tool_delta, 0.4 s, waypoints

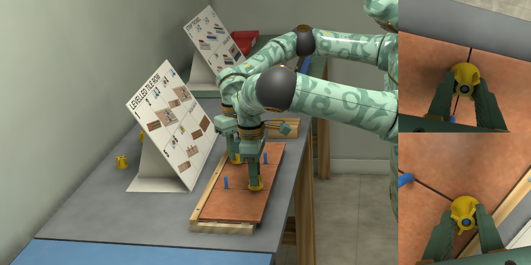R 36 733 1606, 0 100 0, -86 0 -51, 26. L 72 733 1438, 0 100 0, -25 0 -97, 24. Base. Camera 799, -4 38 92, 99 10 0

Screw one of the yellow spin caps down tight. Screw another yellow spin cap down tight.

R499500501500500545489 L499500501501500546491 B500500500
